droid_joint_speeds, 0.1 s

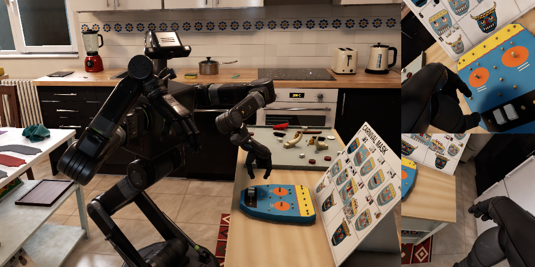R joints 89 66 -28 118 -96 115 -139, 380 -351 290, 0 0 -100, 100 0 0, 96, tips 15 -12 123, 21 106 124, 4 106 125, -13 107 122, -28 104 102. L joints 106 5 -97 96 67 -102 120, 477 -38 79, 0 0 -100, -86 -51 0, 16, tips 15 -25 125, 15 -69 126, 6 -44 70, -10 -41 63, -22 -40 57. Torso joints 219. Base. Camera 953 -1075 651, -54 77 -34, 83 56 -3

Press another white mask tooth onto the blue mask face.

[-0.02, 0.02, 0.01, 0.00, 0.00, -0.01, -0.01, 0.00, 0.000, 0.000, 0.000, 0.000, 0.000, 0.000, 0.000, 0.000, 0.000, 0.000, 0.000, 0.000, 0.000, 0.000, 0.000, 0.41, 0.59, -0.44, 0.42, 0.36, 0.25, 0.29, 0.83, 0.000, 0.000, 0.000, 0.000, 0.000, 0.000, 0.000, 0.002, 0.011, 0.000, 0.000, 0.000, 0.000, 0.000, 0.000, 0.000, 0.000, 0.000, 0.00]
